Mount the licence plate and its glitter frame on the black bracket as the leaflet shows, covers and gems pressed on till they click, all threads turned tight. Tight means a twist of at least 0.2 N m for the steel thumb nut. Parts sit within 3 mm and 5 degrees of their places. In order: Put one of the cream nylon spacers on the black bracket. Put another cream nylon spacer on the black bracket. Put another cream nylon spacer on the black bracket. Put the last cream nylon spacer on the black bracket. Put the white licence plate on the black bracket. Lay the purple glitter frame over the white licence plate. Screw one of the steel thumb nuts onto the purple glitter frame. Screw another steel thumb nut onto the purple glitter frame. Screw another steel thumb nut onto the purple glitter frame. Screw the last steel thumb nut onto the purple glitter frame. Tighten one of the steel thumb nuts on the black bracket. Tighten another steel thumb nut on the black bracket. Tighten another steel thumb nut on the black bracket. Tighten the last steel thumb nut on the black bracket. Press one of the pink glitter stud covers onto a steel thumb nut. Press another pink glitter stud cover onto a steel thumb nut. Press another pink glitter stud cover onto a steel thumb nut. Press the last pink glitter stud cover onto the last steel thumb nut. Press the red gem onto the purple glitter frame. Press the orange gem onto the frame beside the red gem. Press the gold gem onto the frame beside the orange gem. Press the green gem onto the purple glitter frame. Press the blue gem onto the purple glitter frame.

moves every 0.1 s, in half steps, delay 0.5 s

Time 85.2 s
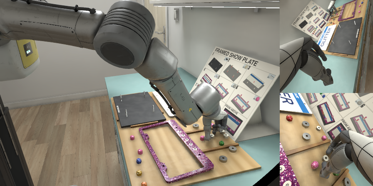C523 R559622421501600500567499574014t516529622i518572623m507547580r489543571e491516358 L450573557500600500416500554014t516471622i518428623m507453580r489457572e348502595

Rt501504501i501496501
Rt501504500
Rt501505500i501495500
Rt501505500i500495500
Rt501505500i500495500
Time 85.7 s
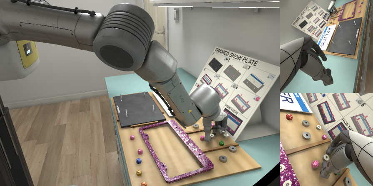C523 R559623421501600500568499574014t516529622i518572623m507547580r489543571e490517358 L450573557500600500416500554014t516471622i518428623m507453580r489457572e348502595

R497502497t501505500i501495500
Rt500501499i500498499
Rt500504498i501495497m500500498r500500498
Rt500506497i501492496m500500496r500500497
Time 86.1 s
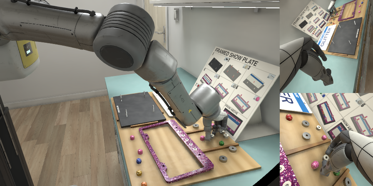C523 R560622421501600501568499574007t517535622i518569624m507547580r489543571e491517358 L450573557500600500416500554014t516471622i518428623m507453580r489457572e348502595

Rt500506498i501493497r500500497
Rt500506498i501494498m500500497r500500497
Rt500506498m500500497r500500497
Rt500506498m500500497r500500497
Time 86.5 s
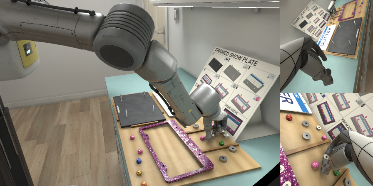C523 R560622421501600501568499574004t517537622i518568624m507547580r489543571e491517358 L450573557500600500416500554014t516471622i518428623m507453580r489457572e348502595

Rt500506498m500500497r500501497
R497496497t500506498m500500497r500501497
R497490497
R497472503t500506498m500500497r500501497
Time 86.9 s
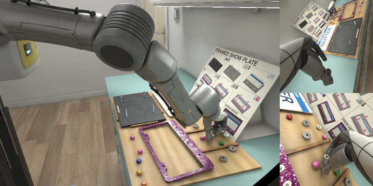C523 R559623421501600500568499574003t518538622i518566623m507547576r489543567e491517358 L450573557500600500416500554014t516471622i518428623m507453580r489457572e348502595

R491448511
R477440531t500506499m500501497r500501498
R458452558
R447470579
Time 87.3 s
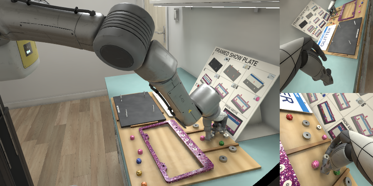C523 R559622421501600500568499574003t518538621i518566623m507547572r489544563e491517358 L450573557500600500416500554014t516471622i518428623m507453580r489457572e348502595

R442482588
R439488591e509508532
R439492591e510510539
R439490591e512512548
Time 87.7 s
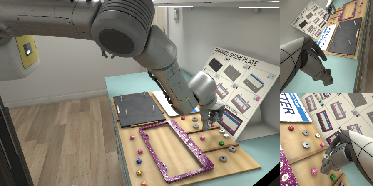C523 R556612426501600500568499574003t518538622i518566623m507548569r489545560e491509356 L450573557500600500416500554014t516471622i518428623m507453580r489457572e348502595

R437490589e511514549
R439490588e511514555
R439492588e510514560
R440490590e509510564
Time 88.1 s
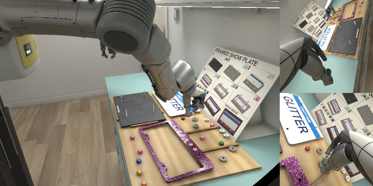C523 R544609445501600500568499574003t518538622i518566623m507548568r489546560e492509360 L450573557500600500416500554014t516471622i518428623m507453580r489457572e348502595

R440490590e507512571
R440490590e504512574
R439492588e501512577
R439490588e498510579
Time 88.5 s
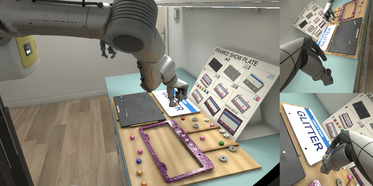C523 R531607465501600500568499574003t518538622i518566623m507548568r489546560e494511370 L450573557500600500416500554014t516471622i518428623m507453580r489457572e348502595

R439490588e493510580
R439490588e489512584
R440490590502500499500e484510588
R448498577e482514577
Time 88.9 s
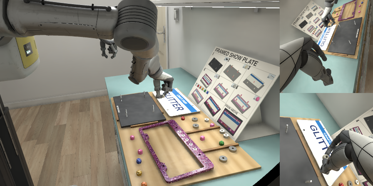C523 R518606485501600500568499574003t518538622i518566623m507548568r489546560e496514384 L450573557500600500416500554014t516471622i518428623m507453580r489457572e348502595

R461510556e483516557
R475514530
R489506509
hold
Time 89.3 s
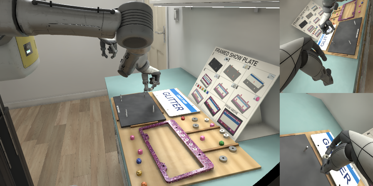C523 R505604505501600500568500574003t518538622i518566623m507548568r489546560e494516402 L450573557500600500416500554014t516471622i518428623m507453580r489457572e348501595

hold
Rt500506497r500501500
R499504498
R500512497
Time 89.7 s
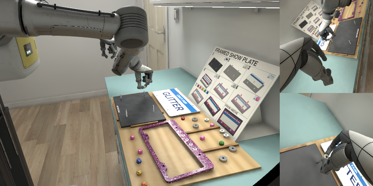C523 R498606515501600500568499574003t518538622i518566623m507548568r489546560e491519415 L450573557500600500416500554014t516471622i518428623m507453580r489457572e348502595

R499516496
R499516496
R497512497
R499508498
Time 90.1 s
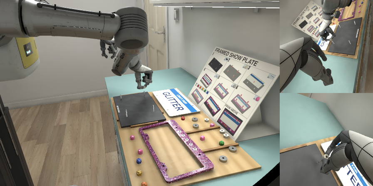C523 R498606515501600501568499574003t518538622i518567623m507548568r489546560e491519415 L450573557500600500416500554014t516471622i518428623m507453580r489457572e348502595

R499504498
R499504498
R500504497
hold
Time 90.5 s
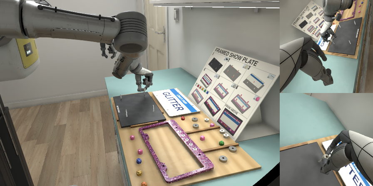C523 R498610515501600501568499574003t518538621i518567623m507548568r489547560e490522415 L450573557500600500416500554014t516471622i518428623m507453580r489457572e348502595

hold
R497498497
hold
Rt500506498
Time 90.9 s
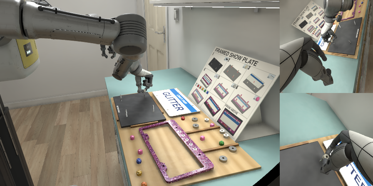C523 R498611515501600501568499574003t518538621i518567623m507548568r489547560e490524415 L450573557500600500416500554014t516471622i518428623m507453580r489457572e348502595

hold
R499506498
R499514498
R497520497
R497524497t500506498
R499524498t500506498
R499518498t500506498
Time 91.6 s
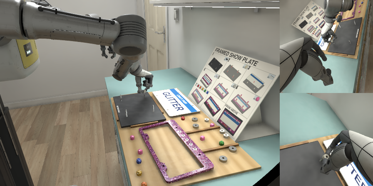C523 R498612515501600501568499574003t518538621i518567623m507548568r489547560e490524415 L450573557500600500416500554014t516471622i518428623m507453580r489457572e348502595

R499510498t500506498e495506507
R499504498t500504499i501496499
R497502497t500501500i500498500
R499502496t500499500i500501500
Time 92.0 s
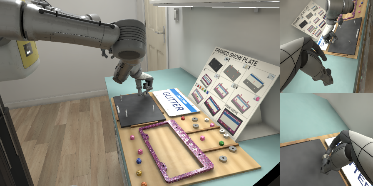C523 R498616515501600501568499574003t518538621i518567623m507548568r489547560e489528415 L450573557500600500416500554014t516471622i518428623m507453580r489457572e348502595

hold
Ri500501500
Rt500499500i500502500
Rt499497499i499504500
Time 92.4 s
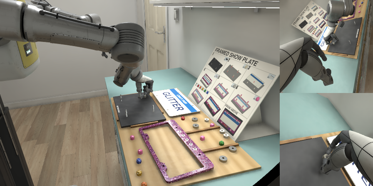C523 R498619515501600501567499574003t518538621i519567623m507548568r489547560e488530416 L450573557500600500416500554014t516471622i518428623m507453580r489457572e348502595

Rt499493500i499506501m500499504r500499503
Ri499507501m500499507r500499506
Ri499506501m500498508r500499506
R499498498i499505501m499500507r500499506
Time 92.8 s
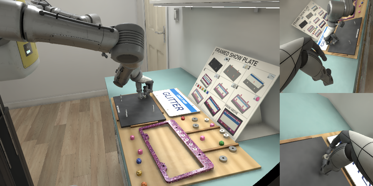C523 R498620515501600501567499574005t517536622i519567623m507548568r489547560e488530416 L450573557500600500416500554014t516471622i518428623m507453580r489457572e348502595

R499492498m499500505r500498505
R500468497
R503442492500498500500i500499500r500499502
R522432473500496500500i501496500e523440475
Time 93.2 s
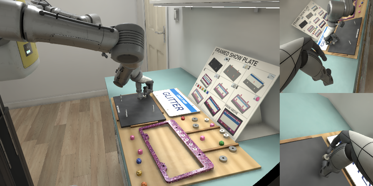C523 R498620515501600501567499574013t516531622i518572623m507547572r489546563e488530416 L450573557500600500416500554014t516471622i518428623m507453580r489457572e348502595

R544440450500496500500e526434456
R562464435501494502500i500497500m500500501
R571488427500494503500
R573502423498494501500
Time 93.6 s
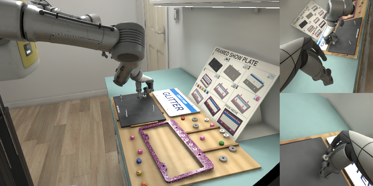C523 R498617515501600501568499574016t516529622i517577624m506547579r489543570e489528415 L450573557500600500416500554014t516471622i518428623m507453580r489457572e348502595

R572506424500496500500
R572506424500496500500e505486448
R572506424500494500500e504480459
R572506424500494500500e502482463
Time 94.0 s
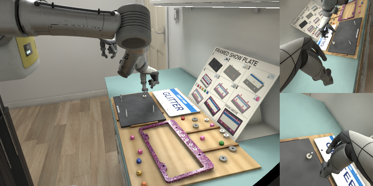C523 R507605506501600501565498576015t516529622i518573624m506547580r489543571e494517405 L450573557500600500416500554014t516471622i518428623m507453580r489457572e348502595

R574506424500496500500e501486467
R573506423500496500500e501482477
R572506424500494500500
R572506424500494500500
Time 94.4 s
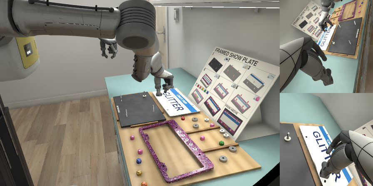C523 R523607490501600501562499578014t516529622i517573624m506546580r489543571e496514392 L450573557500600500416500554014t516471622i518428623m507453580r489457572e348502595

R570506425500496500500
R570508425500496500500
R569512427500496500500
R552522447500496497500
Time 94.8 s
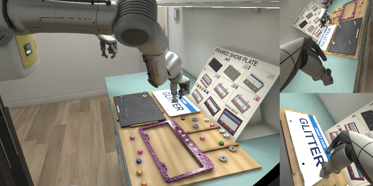C523 R539609474500600501559499581014t516529622i517573624m506546580r489543571e496510384 L450573557500600500416500554014t516471622i518428623m507453580r489457572e348502595

R530534468
R510526484
R500508494
R497498497
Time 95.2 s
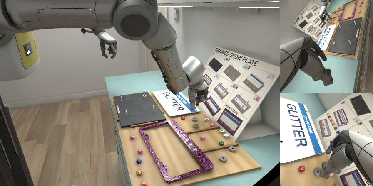C523 R555611458500600501555499583014t516529622i517573624m506546580r489543571e496505385 L450573557500600500416500554014t516471622i518428623m507453580r489457572e348502595

hold
hold
hold
R497500497
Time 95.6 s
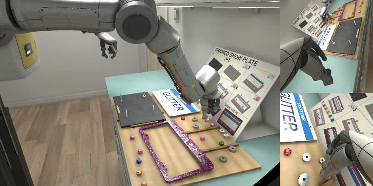C523 R563617450500600501553499585014t516529622i517573624m506546580r489543571e496509389 L451573557500600500416500554014t516471622i518428623m507453580r489457572e348502595

R496500495
hold
hold
hold
R496510498
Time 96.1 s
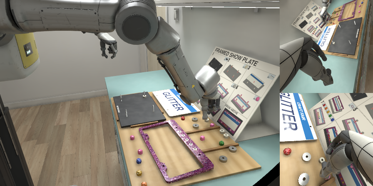C523 R563617450501600501554499584014t516529622i517573624m506546580r489543571e496509389 L450573557500600500416500554014t516471622i518428623m507453580r489457572e348502595

R496520498
R497524500
R497520500500500500500
R496514498
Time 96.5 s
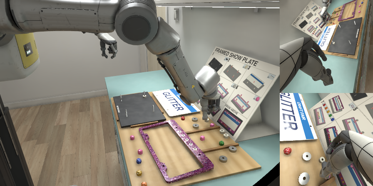C523 R563617450501600501554499584014t516529622i517573624m506546580r489543571e496510389 L450573557500600500416500554014t516471622i518428623m507453580r489457572e348502595

R497508497
hold
hold
Rt500501500i500498500
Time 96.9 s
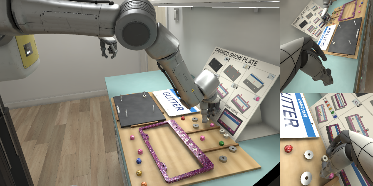C523 R563621450500600501554499584014t516529622i517573624m506546580r489543571e496513390 L450573557500600500416500554014t516471622i518428623m507453580r489457572e348502595

Rt501504500i501495500
hold
R496502495t501504500
Rt500504501i500495500
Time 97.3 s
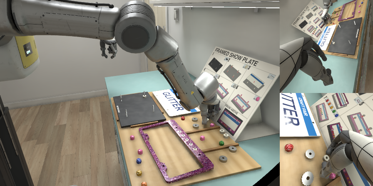C523 R563622451501600501554499584014t516529622i518572623m506546580r489543571e496515391 L450573557500600500416500554014t516471622i518428623m507453580r489457572e348502595

Rt500504501i500495500
Rt500504500i500495500
Rt501505500i501494500
Rt501506500
Rt500502499i500497498m500501500
